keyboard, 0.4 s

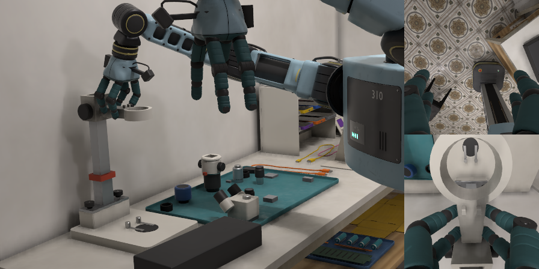R -220 256 1562, -24 96 16, -58 -1 -82, 25, tips 19 -21 130, 19 20 130, -19 20 131, -19 -21 131. L 21 137 914, 0 100 0, -28 0 96, 112, tips 19 66 131, 19 -66 131, -19 -66 131, -19 66 131. Base. Camera 567, -1 20 98, 100 5 0

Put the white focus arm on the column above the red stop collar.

R> f12 s1 k1 l2 x15
